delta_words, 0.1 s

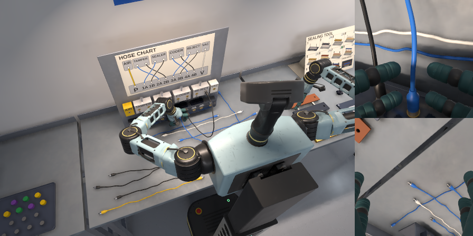R 593 891 791, -14 99 5, -37 0 -93, 112, tips 19 -66 131, 19 66 131, -19 66 131, -19 -66 131. L -11 1055 773, 40 90 16, -87 42 -26, 24, tips 19 20 109, 19 -20 109, -19 -20 109, -19 21 109. Base. Camera 1115, -3 80 60, 100 4 0

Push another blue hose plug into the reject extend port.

R left 16 down 12 near 5 cw 9 tipright 1 close 19t500512500i500488500m500488500r500512500 L left 7 up 15 near 5 open 15t500508503i500492503m500492503r500508503 B500500500
